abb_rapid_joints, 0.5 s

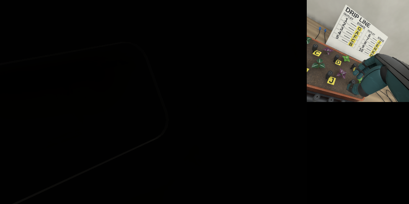R joints 142 -44 107 80 -117 -52 159, 620 -52 1062, 7 13 -99, 96 -29 3, 22, tips 13 22 105, 18 56 105, 3 57 105. Torso joints 535. Base. Camera -14 125 1544, 71 -32 -63, -41 -91 0
MoveAbsJ [141.7,-43.6,106.7,79.8,-117.5,-51.6,159.3], vmax, fine, tool0;
g_MoveTo 21.9;
Set_thumb [12.7,21.8,104.7];
Set_index [17.5,56.1,105.3];
Set_middle [3.5,56.6,105.4];
Set_torso [534.8];
Set_base [0.0,0.0,0.0];

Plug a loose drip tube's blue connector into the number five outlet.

MoveAbsJ [144.3,-45.1,106.8,77.3,-117.4,-54.4,162.6], vmax, fine, tool0;
g_MoveTo 22.2;
Set_index [17.6,56.9,105.3];
Set_middle [3.4,56.6,105.4];
Set_base [-0.2,0.1,0.0];
